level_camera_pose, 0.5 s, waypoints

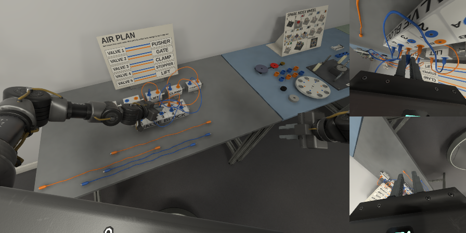R 398 501 296, -22 87 45, -7 45 -89, 22. L -82 649 530, 51 59 63, -78 0 63, 11. Base. Camera 748, 0 81 59, 100 0 0
R600625324478587545493545411022 L479662382551559563422500563011 B500500500

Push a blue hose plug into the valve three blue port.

L480668384551558564422500563000
